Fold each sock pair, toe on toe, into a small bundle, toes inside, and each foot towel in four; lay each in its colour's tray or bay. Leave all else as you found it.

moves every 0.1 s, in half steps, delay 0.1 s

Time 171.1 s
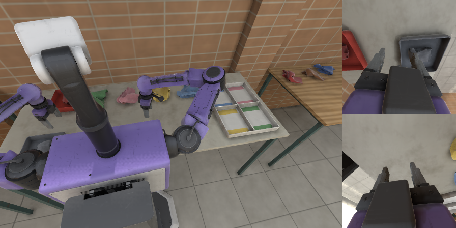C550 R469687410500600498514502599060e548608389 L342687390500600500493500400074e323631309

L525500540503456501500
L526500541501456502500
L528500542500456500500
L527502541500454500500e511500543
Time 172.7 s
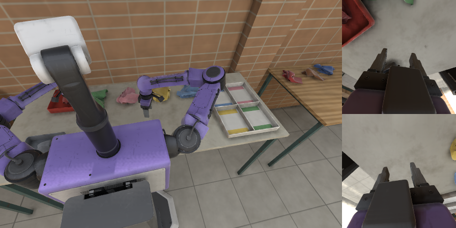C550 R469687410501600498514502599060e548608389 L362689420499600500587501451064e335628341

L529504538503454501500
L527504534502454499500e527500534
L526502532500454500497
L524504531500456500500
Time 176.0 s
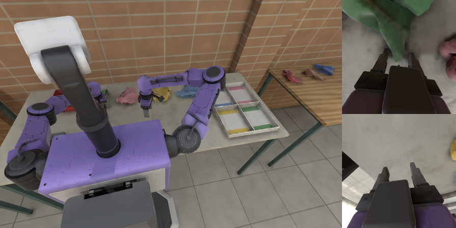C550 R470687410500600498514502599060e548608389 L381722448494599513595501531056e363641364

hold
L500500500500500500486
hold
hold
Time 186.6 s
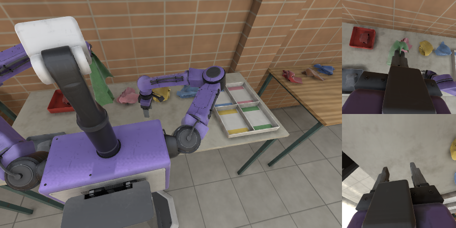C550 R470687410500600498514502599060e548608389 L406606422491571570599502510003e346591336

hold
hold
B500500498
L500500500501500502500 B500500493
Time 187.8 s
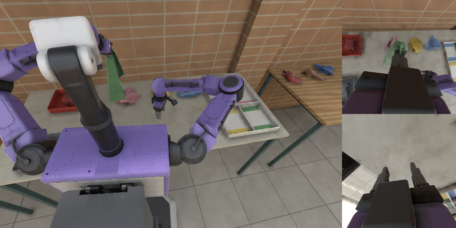C550 R493687405500600498535502594060e565608368 L434606431506571570599503489003e357590360

B501500433
L502500499500502500500 B501500428
B501500424
B501500421
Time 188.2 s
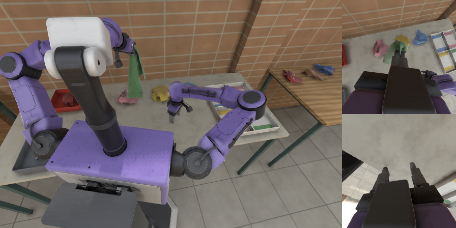C550 R512687398500600498552502585060e575608352 L459606434519571568596503471003e368590375

B502500419
L502500499500500500495 B502500416
R502500499 L502500499 B502500415
B501500414
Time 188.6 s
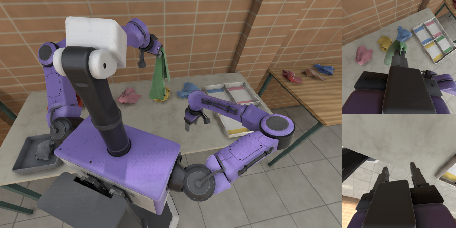C550 R535687382499600498571502570060e585608323 L492606431535571561585503448003e389591395

B501500415
B501500416
B502500417
B502500419
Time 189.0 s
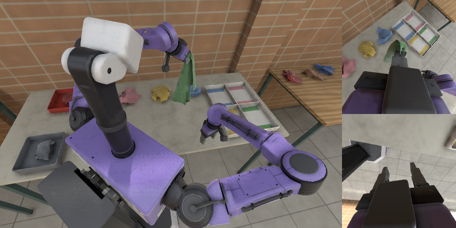C550 R554687361499600498586502550060e587608291 L524606418549571551570503428003e416590410

B502500422
B501500426
L497498499 B501500430
R498498501 B501500435
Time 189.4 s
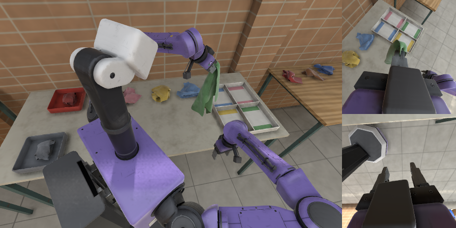C550 R566687338498600499596502529060e582608262 L551606401559571538552503414003e443590418

B501500440
B501500446
B501500452
R498500501 B501500459
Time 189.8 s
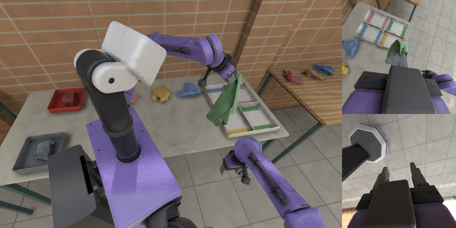C550 R572687319498600499599502512060e574608241 L567606384565571527536503407003e465590419

B501500466
B501500474
R499500503 L497500503 B500500481
B500500488
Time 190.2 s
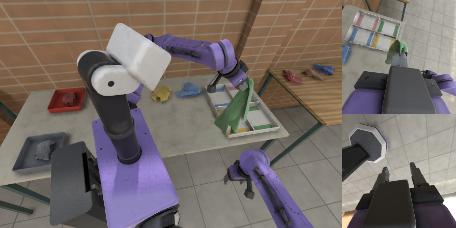C550 R573687309498600499600502503060e567608229 L575606373567571521527503404003e478590418

B501500495
B507500500
R501500502 B518500501
R503502503500498500500 B531500500
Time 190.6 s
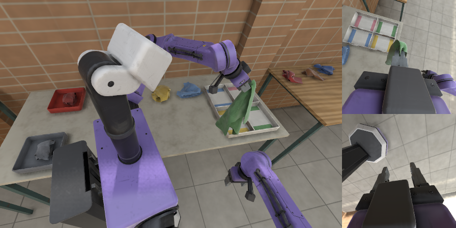C550 R575686309498600499600502501060e569608229 L577605373568570520526503403003e484591419

B542500500
B552500500
L506502504 B559500500
B563500500
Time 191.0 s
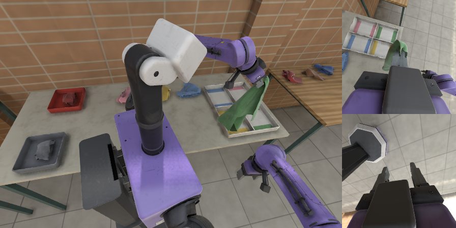C550 R596687317498600499600502502060e588608237 L598606382568571520526503403003e503591427

B565500500
L500500500 B565500500
B563500500
B557500500
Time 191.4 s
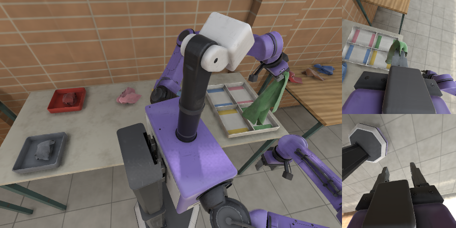C550 R618687327498600499600502502060e607608245 L620606391568571520526503403003e522591435

B549500500
B540500500
B529500500
B516500500
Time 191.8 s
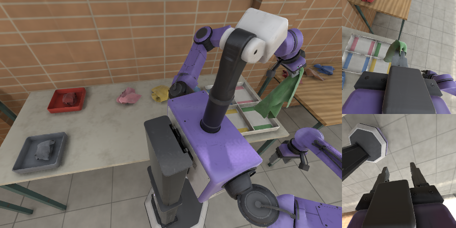C550 R637687335498600499600502502060e627608253 L639606399567571520526503403003e542591444

B505500501
B500500506
R495496498 B499500514
B500500522
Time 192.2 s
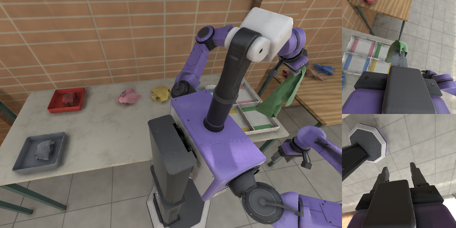C550 R639687336498600499600502503060e632608255 L640605401568571521527503404003e545591445

L502502506 B501500530
B501500537
R501500502 B501500543
L496498500 B501500549
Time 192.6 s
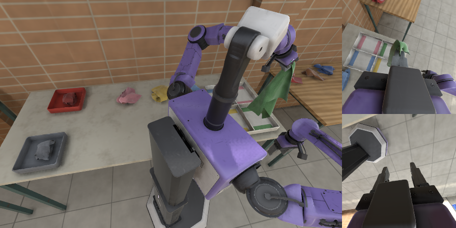C550 R638687347498600499599502513060e637608264 L633606412565571527535503407003e536591447

L496498500500498500500 B502500556
R499500503 B502500562
B502500566
L499500503 B502500571
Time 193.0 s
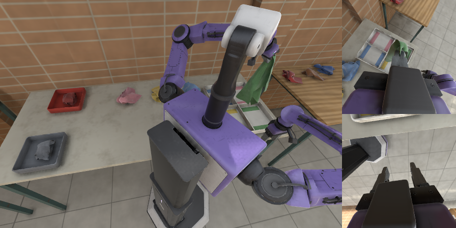C550 R633687367498600499596502529060e647608284 L617606429559571538551503414003e517590447

B502500575
B502500579
B502500581
B503500583
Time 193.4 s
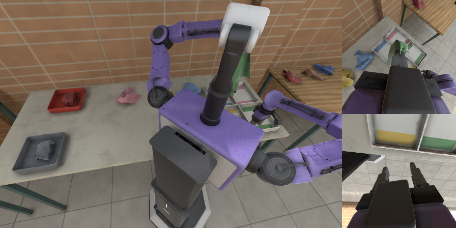C550 R622687390499600498586502550060e654608312 L593606448549571550569503428003e491590442

B503500584
B502500585
B502500586
R497498499 B503500585
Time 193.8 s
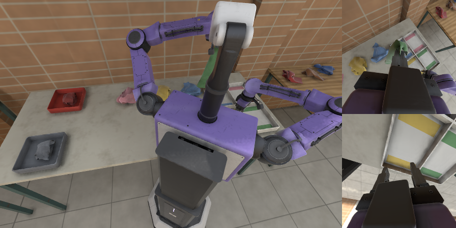C550 R605687413499600498571502570060e655608345 L562606461535571561585503448003e465590431

B503500583
B502500581
B502500578
B502500575
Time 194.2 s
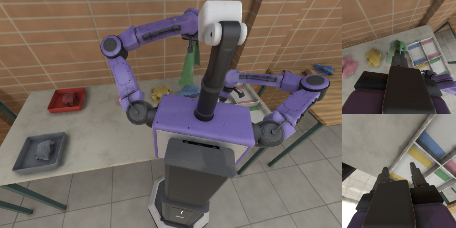C550 R582687430500600498552502585060e647608377 L529606467519571568595503470003e442590413

B502500571
B502500566
R502500499 B502500560
B502500554
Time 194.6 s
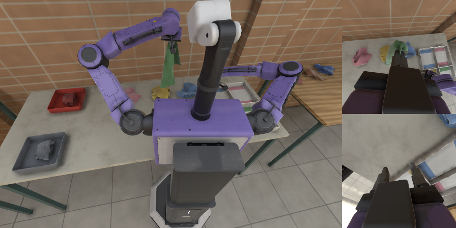C550 R560687440500600498533502594060e635608402 L501606464505571570599503490003e426590394

B502500548
B501500542
R502500499 L502500499 B501500535
B501500528
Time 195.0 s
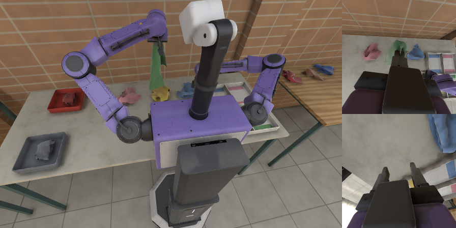C550 R544687444500600498519502598060e621608420 L481606459494571570600503505003e417590376

L503500501 B501500520
B500500512
R504500498 L503498501 B500500505
L504498500
